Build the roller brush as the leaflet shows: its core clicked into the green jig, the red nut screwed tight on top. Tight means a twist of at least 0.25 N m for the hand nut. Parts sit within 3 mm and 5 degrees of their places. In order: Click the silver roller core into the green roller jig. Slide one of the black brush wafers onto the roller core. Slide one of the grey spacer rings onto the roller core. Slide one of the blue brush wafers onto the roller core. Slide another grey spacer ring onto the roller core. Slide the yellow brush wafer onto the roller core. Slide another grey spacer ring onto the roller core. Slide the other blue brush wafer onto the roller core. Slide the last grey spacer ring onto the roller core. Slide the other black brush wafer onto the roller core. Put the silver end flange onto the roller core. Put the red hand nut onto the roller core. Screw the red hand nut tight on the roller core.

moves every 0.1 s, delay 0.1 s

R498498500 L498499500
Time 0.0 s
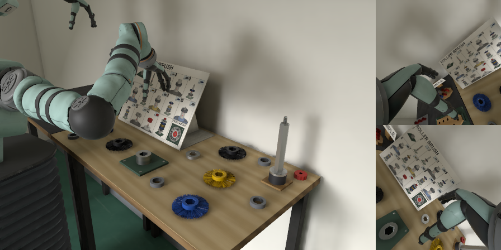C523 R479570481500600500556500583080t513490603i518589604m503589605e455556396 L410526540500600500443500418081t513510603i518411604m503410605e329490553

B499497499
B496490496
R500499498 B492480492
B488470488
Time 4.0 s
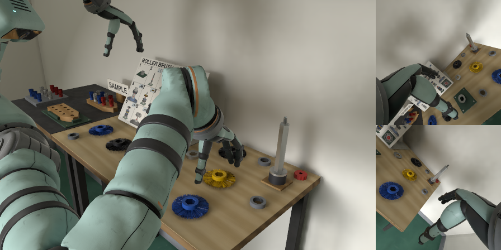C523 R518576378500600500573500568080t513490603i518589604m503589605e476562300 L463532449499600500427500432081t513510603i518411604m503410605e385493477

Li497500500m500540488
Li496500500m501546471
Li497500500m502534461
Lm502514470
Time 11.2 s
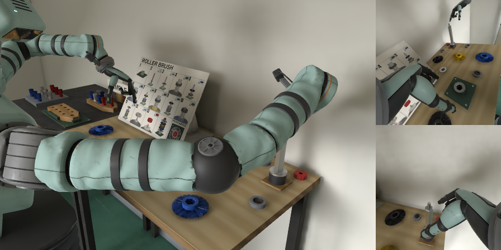C523 R572576439465578552583500556046t513498605i513579606m505537562e513561357 L449582494502591458403492479047t513502605i513421606m505464562e355542527

R516516499t500509499i500493499 L489536534492510497500t500499500i500499500m500499500
R509509499t500507500i500493500m500500499 L489536533491511497500t500493500i500505500m500500499
R504503500t499500500i500499500m499500500 L489536533491511497500t500503499i500497499m500500501
R500500500t500503500i500496500m499500500 L490536533492511497500t500499500i500500499
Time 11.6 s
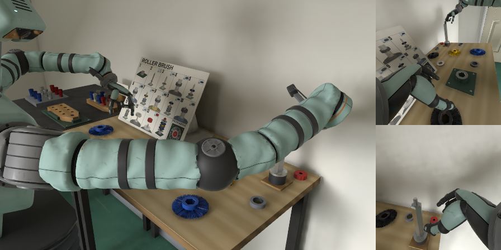C523 R580583439465577554584500555031t513509604i513569605m505537562e514565364 L445598509498584445400495496039t513496605i513425606m505464562e349556529

R498499500500500500500t500501500i499501500m500500501 L491532529493510497500t500489500i500509500m500500498
Rt500501500m501500500 L492527523494508498500t500499500i500501500m500499500e512530500
L494518516496506499500t500496500i500504500m500500499e511525499
L496510510498504499500t500506499i500495499m500500502e508518498
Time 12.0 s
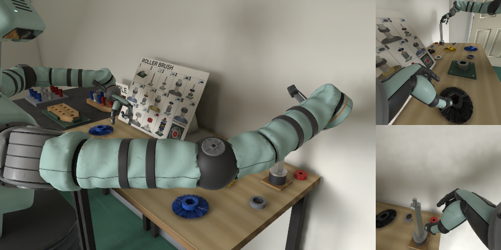C523 R580583439465577554584500555031t513509605i513570606m505537562e514565365 L441612521493577437400499510034t513492605i513428606m505463561e351570530

L497504504m500500501e506511499
L499501501e505507499
hold
L499499499500500500500
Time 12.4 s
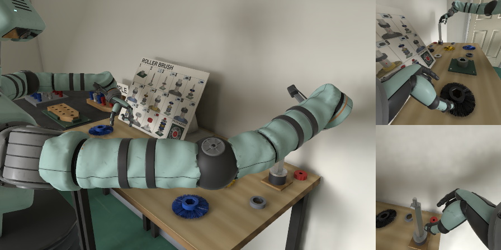C523 R580583439465577554584500555031t513509605i512570606m506537562e514565365 L441614523492577436401500512041t513497604i513424605m505463562e353575529

L499499499
hold
hold
L499498499
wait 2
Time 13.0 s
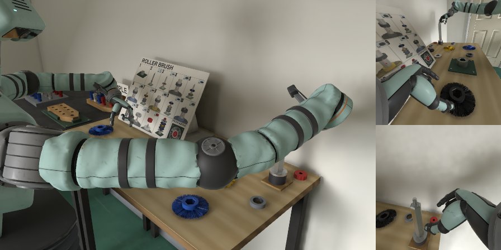C523 R580583439465577554584500555031t513509605i512570606m506537562e514565365 L441614523492577436401500512041t513497604i513424605m505463562e353575529

R499498499 L498498499
R499498498 L498497499
hold
L499498499
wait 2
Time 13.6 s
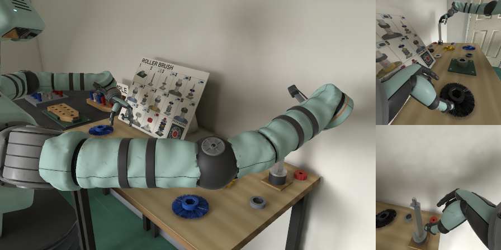C523 R580583439465577554584500555031t513509605i512570606m506537562e514565365 L440614523492577436401500512041t513497604i513424605m505463562e353575529

R495500503
R492501508
R489503514
R487504518
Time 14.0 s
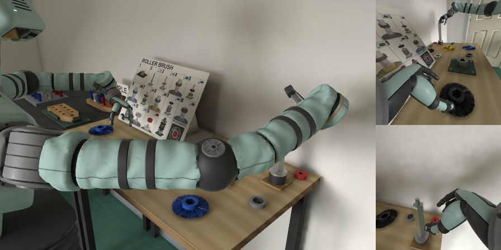C523 R578584441465577554584500555031t513509605i512570606m506537562e514565364 L440614523492577436401500512041t513497604i513424605m505463562e353575529

R487504518
R488504516
R491502511
R494500506
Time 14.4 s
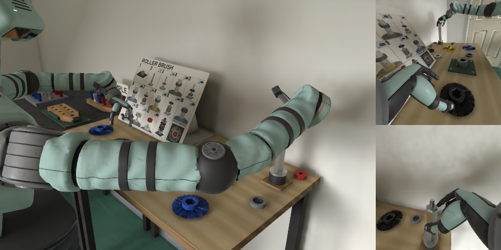C523 R573587449465577554584500555031t513509605i512570606m506537562e514567365 L440614523492577436401500512041t513497604i513424605m505463562e353575529

hold
R498499500
hold
hold
R499498500t500503500i500498500
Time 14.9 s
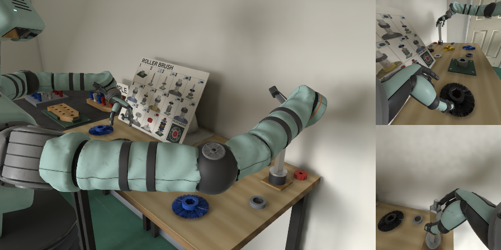C523 R572587450465577554584500555031t513509605i512570606m506537562e514567365 L440614523492577436401500512041t513497604i513424605m505463562e353575529

R500498500t500505500i500496500
Ri500496500
Rt500504500i500495500
Rt500504500i500495500
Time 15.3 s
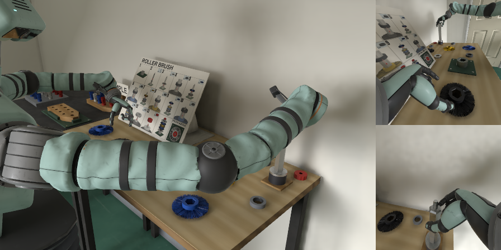C523 R573587451465577554584500555025t513513605i512566606m506537562e514567366 L440614523492577436401500512041t513497604i513424605m505463562e353575529

Rt500504500i500494500
Rt500504500i500494500
Rt500504500i500494500
Rt500504500i500494500
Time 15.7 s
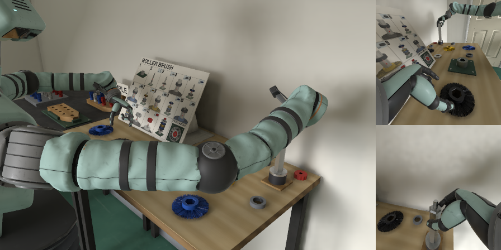C523 R573587451465577554584500555017t513518605i512559606m506537562e514567366 L440614523492577436401500512041t513497604i513424605m505463562e353575529

Rt500504500i500494500
Rt500505500i501493500
Rt500502500i500499500
Rt500507498i501491497
Rt501514496i502484494m500500497
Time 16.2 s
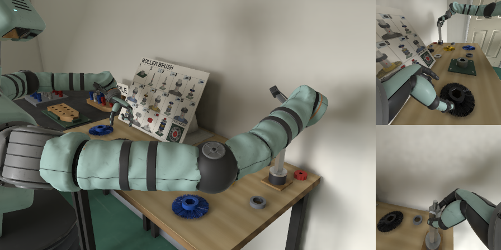C523 R573587451465577554584500555012t513521605i513555606m506537562e514567366 L440614523492577436401500512041t513497604i513424605m505463562e353575529

Rt502519494i504479492
Ri504481493
Rt502520494i503481493m500500497
R498497499
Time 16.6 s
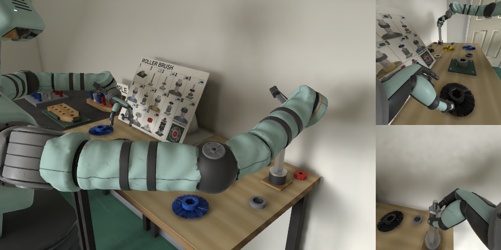C523 R573587451465577554584500555010t513522604i515553606m506537560e514567366 L440614523492577436401500512041t513497604i513424605m505463562e353575529

R498494499i501480492m500500497
R498490500
R499484500m500500497
R498479499
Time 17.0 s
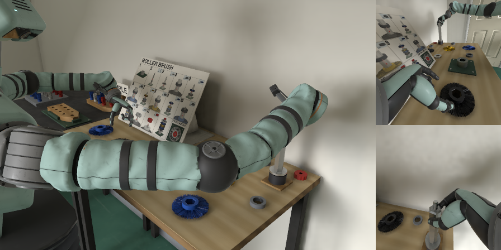C523 R573586451465577554584500555010t513522604i513553605m506537556e514567366 L441614523492577436401500512041t513497604i513424605m505463562e353575529

R496475499
R493474500500499500500m500501498e500486505
R486478503500497500500
R477483505500495500500
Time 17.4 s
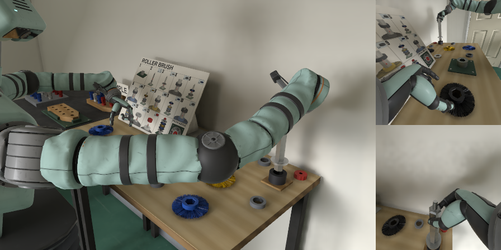C523 R572576451465577553583500555010t512522604i513553605m506537554e514562367 L441614523492577436401500512041t513497604i513424605m505463562e353575529

R466490508500493500500
R458495511501491500500
R454498513501490501500
R452499513500489501500
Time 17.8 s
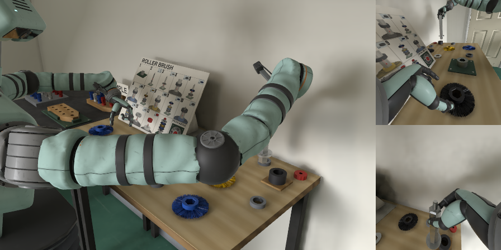C523 R558573455460577550577499563010t512522604i513553605m506538553e513561362 L440614523492577436401500512041t513497604i513424605m505463562e353575529

R451499513500489500500
R451499513500489500500
R451500513500488501500
R451500514500488501500
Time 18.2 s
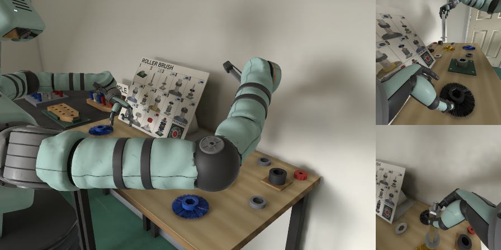C523 R537573461453577543566499575010t512522604i513553605m506538553e513562359 L440614523492577436401500512041t513497604i513424605m505463562e353575529

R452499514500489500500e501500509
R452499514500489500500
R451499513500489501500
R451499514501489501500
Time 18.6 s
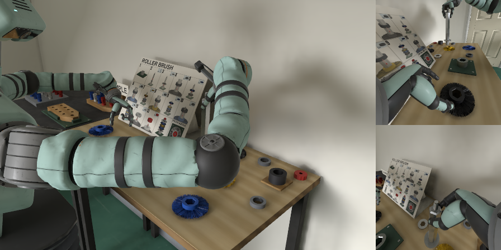C523 R515574467446577534553500585010t512522604i513553605m506538553e513562361 L440614523492577436401500512041t513497604i513424605m505463562e353575529

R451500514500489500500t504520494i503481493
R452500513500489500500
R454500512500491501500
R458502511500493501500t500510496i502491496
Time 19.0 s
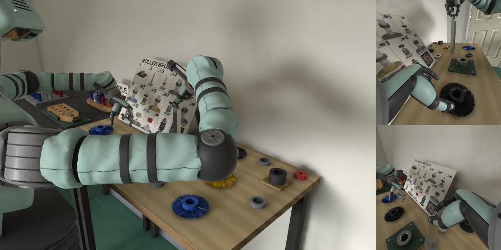C523 R494575473441577525538500592000t515533602i515542602m506538553e514563369 L440614523492577436401500512041t513497604i513424605m505463562e353575529

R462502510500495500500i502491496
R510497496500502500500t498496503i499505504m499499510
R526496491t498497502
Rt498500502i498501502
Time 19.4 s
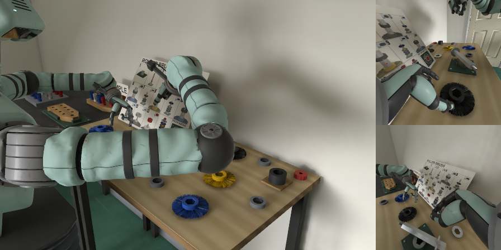C523 R484575476440577521534500594000t514533603i516543604m506537555e514563373 L440614523492577436401500512041t513497604i513424605m505463562e353575529

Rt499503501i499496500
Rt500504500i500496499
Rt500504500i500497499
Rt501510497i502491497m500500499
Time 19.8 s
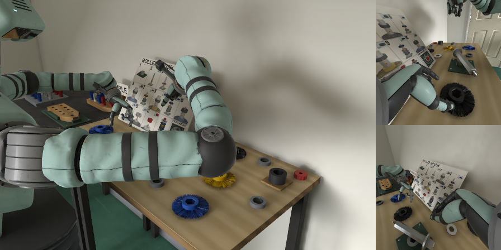C523 R487575475440577522535500594000t513533605i514543605m505537562e514563372 L440614523492577436401500512041t513497604i513424605m505463562e353575529

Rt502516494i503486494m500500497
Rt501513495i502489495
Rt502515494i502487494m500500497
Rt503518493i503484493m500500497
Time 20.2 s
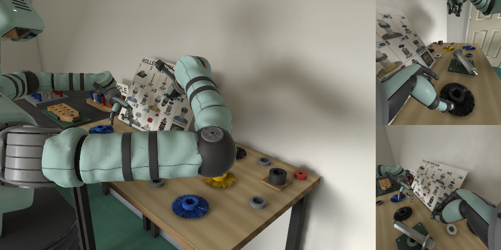C523 R487575474440577522535500594000t512535605i514541605m505537560e514563372 L440614523492577436401500512041t513497604i513424605m505463562e353575529

R498500500499500498500i502483492
R496502501498499496500t503517492i501482491m501500498
R493504502496498494500t504513494i502487494m501500500
R490507504493498491500t503506498i500496498m500500503
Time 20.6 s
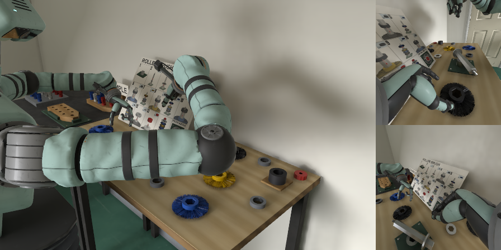C523 R486576475442579520534501594000t510536604i515540605m505537557e514562373 L440614523492577436401500512041t513497604i513424605m505463562e353575529

R487510506491498488500t504494501i499508501m500500505
R485511507490498486500t503497501i499504501m500500505
R485512507490497485500t502493500i499508500
R485513507490497485500t500498500i499502500
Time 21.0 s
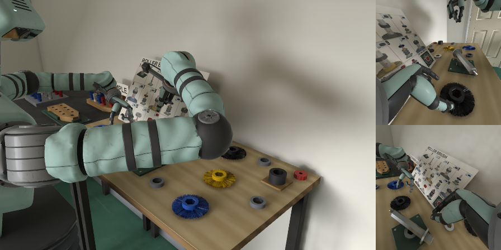C523 R481581477456589508532507595000t512533604i514546606m506537561e513558381 L440614523492577436401500512041t513497604i513424605m505463562e353575529

R485513507490498485500t500494500i499507500
R485512507490497485500t500498500i500502500
R484512506490497486500t500493500i499507500
R484513506490498486500t500499500i500501500
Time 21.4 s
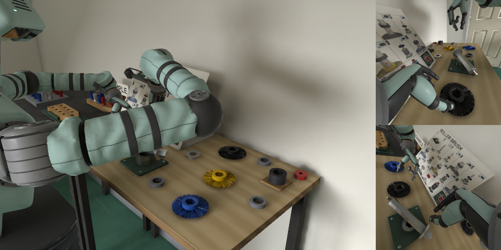C523 R476588480477597492530515594003t512528604i513551606m506537563e509552394 L440614523492577436401500512041t513497604i513424605m505463562e353575529

R485514507490497485500t501494500i500506500
R485514507490497485500t500499500i500501500
R485513507490497485500t500494500i500506500
R485513506490497485500t500499500i500501500
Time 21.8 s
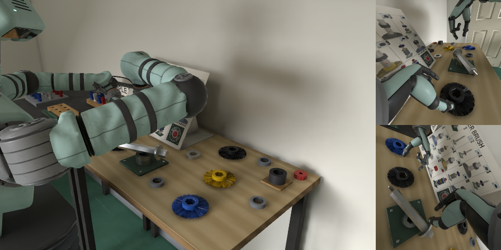C523 R470595483500597476530523592010t513523604i513555606m506537563e501547408 L440614523492577436401500512041t513497604i513424605m505463562e353575529

R485514506490498486500t500494500i500506500
R485514506490497486500t500499500i500501500
R485514506490497485500t500494500i500506500
R485514506491497485500t500499500i500501500
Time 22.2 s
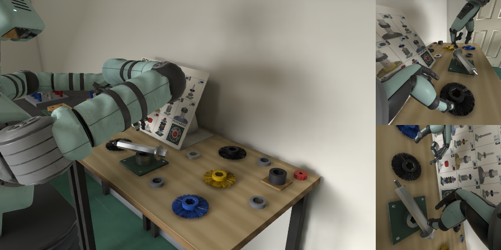C523 R464602486522589461532531589016t513519604i513560606m506537563e489544422 L440614523492577436401500512041t513497604i513424605m505463562e353575529

R486512505492497487500t500494500i500506500
R489510504493498489500t500499500i500501500
R492508502495499492500t500494500i500505500
R495504501497499495500
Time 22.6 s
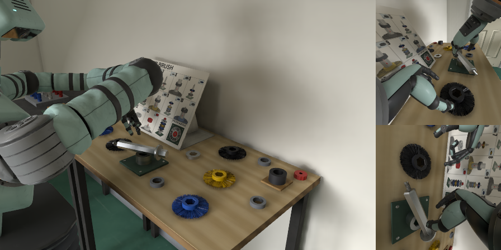C523 R459608489541577450536536586022t512515605i513564606m506537563e476545433 L440614523492577436401500512041t513497604i513424605m505463562e353575529

R498501500
R499500499
R499499498500499500500
hold
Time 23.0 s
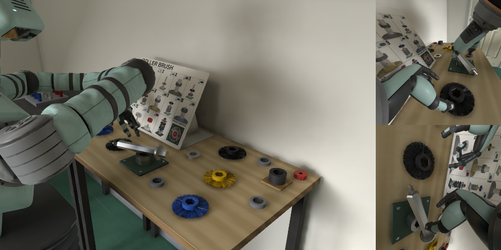C523 R457609490545573449537537585028t512511605i513567606m506537563e472546435 L440614523492577436401500512041t513497604i513424605m505463562e353575529

hold
hold
hold
R501499498
hold
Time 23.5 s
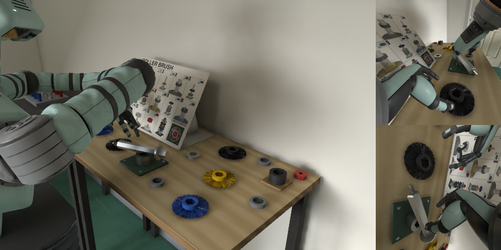C523 R457609490545573449536537585028t512511605i513567606m506537563e472546435 L440614523492577436401500512041t513497604i513424605m505463562e353575529

R501498498
hold
hold
R501502496
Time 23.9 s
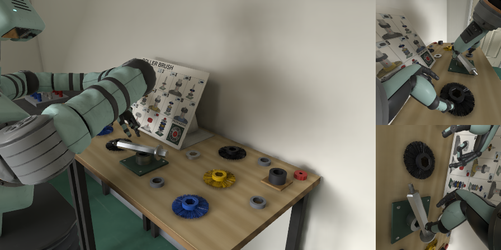C523 R458609489545573449536537585028t512511605i513567606m506537563e473545435 L440614523492577436401500512041t513497604i513424605m505463562e353575529

R503506493
R506510490
R508512488500501500500
R508513488
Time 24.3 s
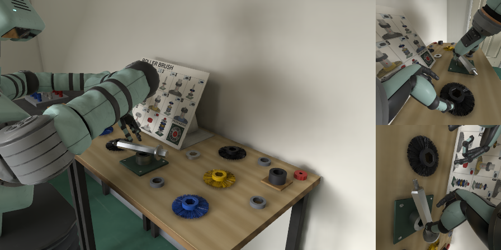C523 R460613487545573449537537585028t512511605i513567606m506537563e475547434 L440614523492577436401500512041t513497604i513424605m505463562e353575529

R507511489
R504507492
R502504495
R501501497
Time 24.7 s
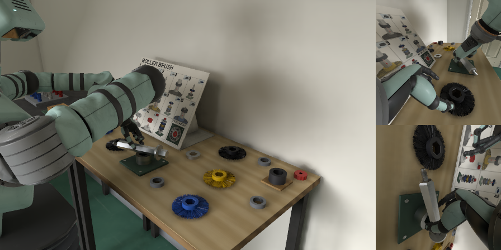C523 R462618483545573448537537585028t512511605i513567606m506537563e478549432 L440614523492577436401500512041t513497604i513424605m505463562e353575529

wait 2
R500498498t501506500i500495500
R500498497
Rt500506500i500495500
Rt500505500i500494500
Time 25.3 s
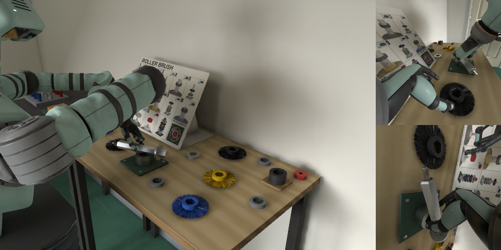C523 R462618482545573448537537585023t513515605i513564606m506537563e479549432 L440614523492577436401500512041t513497604i513424605m505463562e353575529

Rt500504500i500493500
Rt500504500i500493500
Rt500504500
Rt500505500i500499499
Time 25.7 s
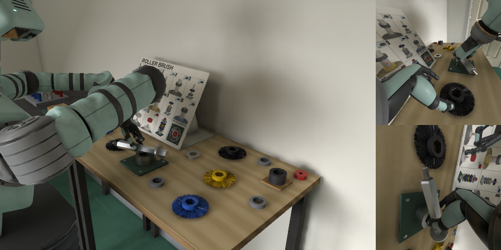C523 R463618482545573448537537585015t513520605i513558606m506537563e479549432 L440614523492577436401500512041t513497604i513424605m505463562e353575529

Rt500505500i500499499
Rt499500500i500497499
Rt500507498i501487497m500500499
Rt501515495i503479494m500500497
Rt502522492i504474491
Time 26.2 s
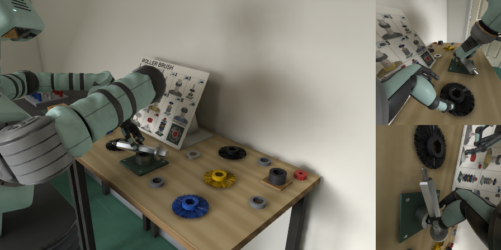C523 R462618483545573448537537585011t513523605i512557606m506537563e479549432 L440614523492577436401500512041t513497604i513424605m505463562e353575529

Rm500500497
Rm500500497
Rt504521492
Rt507521492i495478490m500500497
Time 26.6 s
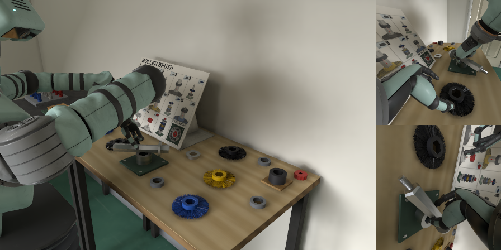C523 R462618483545573449537537585007t510525604i522553606m506537559e479549432 L440614523492577436401500512041t513497604i513424605m505463562e353575529

hold
R501497498t509521492m500500497
R501492497i504478492
R500487497
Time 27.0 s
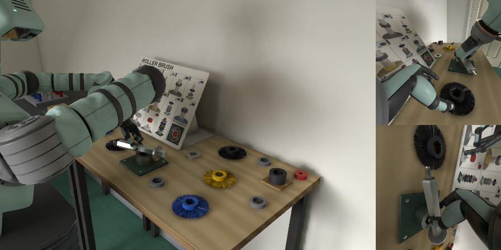C523 R462618483545573448537537585009t515524604i512554605m506537555e479549432 L440614523492577436401500512041t513497604i513424605m505463562e353575529

R499483498t499521492m500501498
R499480499
R499480500e501495498
R499481499e501496498
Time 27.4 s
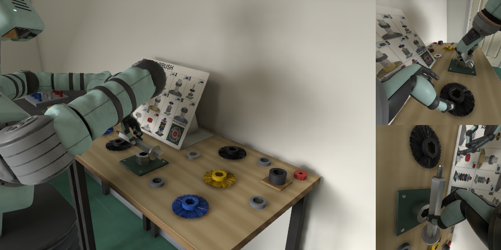C523 R463612482545573449537537585009t518525604i512555606m506538553e479544430 L440614523492577436401500512041t513497604i513424605m505463562e353575529

R500483499t497520493i504477491e499492498
R500486499e499495499
R499491498e500500500
R500494498
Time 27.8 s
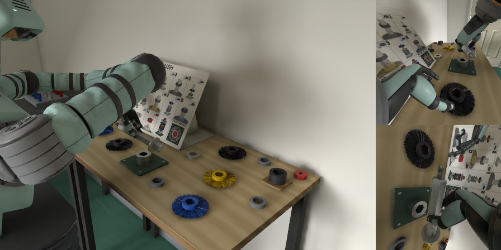C523 R462605482545573449537537585009t517525604i513555606m506538553e479541429 L440614523492577436401500512041t513497604i513424605m505463562e353575529

R500496499
hold
Rt498521492i504477490
hold
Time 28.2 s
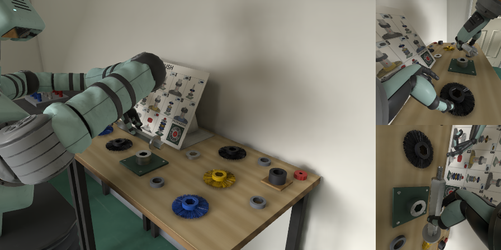C523 R462604483545573448537537585009t516524604i513555606m506538553e479541429 L440614523492577436401500512041t513497604i513424605m505463562e353575529

hold
hold
R500497498501500502500
R501495498503500504500
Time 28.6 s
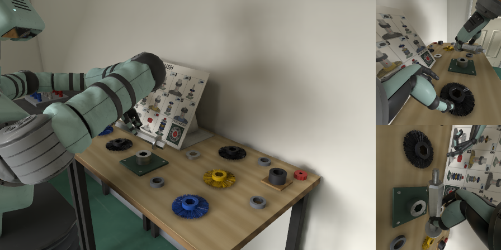C523 R462604483545573448537537585009t512524604i517554606m506538553e479541429 L440614523492577436401500512041t513497604i513424605m505463562e353575529

R502492497505501506500
R502490497506502508500t505521492
R503489496507502511500
R504487496509502513500
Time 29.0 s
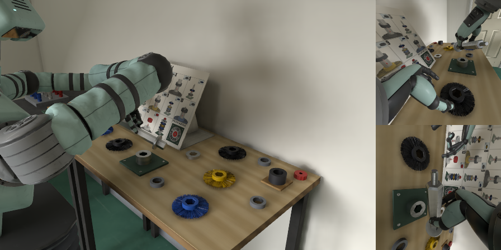C523 R463602482537580453535535587009t511524604i517554606m506538553e484540425 L440614523492577436401500512041t513497604i513424605m505463562e353575529

R504487496510502514500
R504487496509502514500
R504487496509502513500t505522492
R504488496509502513500
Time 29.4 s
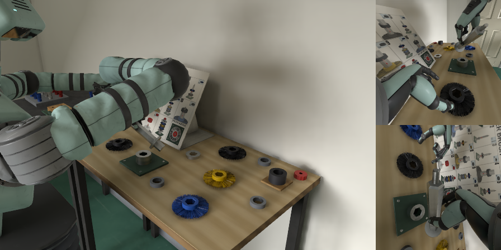C523 R464598481518592464531529591009t512524604i517554606m506538553e494542416 L440614523492577436401500512041t513497604i513424605m505463562e353575529

R504489496509502514500
R504490495509503514500
R504492495509503513500t505522492
R504493495509502513500
